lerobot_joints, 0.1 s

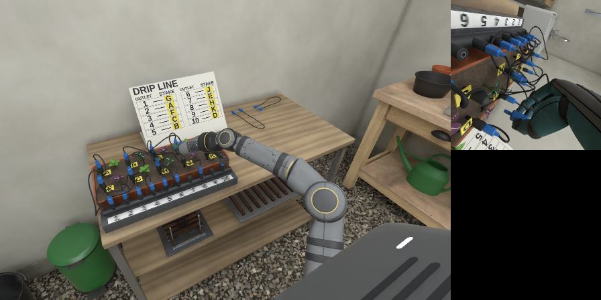R joints 46 51 78 77 -8 27 -117, 672 104 1020, 89 7 -45, -7 100 1, 8, tips 13 28 104, 18 48 106, 3 50 105. Torso joints 417. Base. Camera -5 235 1544, 71 -32 -63, -40 -91 0
{"j1.pos": 46.4, "j2.pos": 50.7, "j3.pos": 77.6, "j4.pos": 77.0, "j5.pos": -7.7, "j6.pos": 26.7, "j7.pos": -117.5, "grip.pos": 10, "thumb_x.pos": 12.7, "thumb_y.pos": 28.3, "thumb_z.pos": 104.3, "index_x.pos": 18.0, "index_y.pos": 48.0, "index_z.pos": 105.6, "middle_x.pos": 3.2, "middle_y.pos": 49.6, "middle_z.pos": 105.0, "t1.pos": 417.3, "forward.pos": 0.0, "left.pos": 0.0, "turn_left.pos": 0.0}

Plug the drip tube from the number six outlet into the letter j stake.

{"j1.pos": 46.9, "j2.pos": 52.4, "j3.pos": 77.4, "j4.pos": 79.1, "j5.pos": -8.0, "j6.pos": 24.7, "j7.pos": -118.5, "grip.pos": 0, "thumb_x.pos": 15.3, "thumb_y.pos": 43.6, "thumb_z.pos": 99.2, "index_x.pos": 16.6, "index_y.pos": 36.7, "index_z.pos": 101.5, "middle_x.pos": 3.5, "middle_y.pos": 45.1, "middle_z.pos": 103.2, "t1.pos": 417.3, "forward.pos": 0.1, "left.pos": -0.1, "turn_left.pos": 0.0}
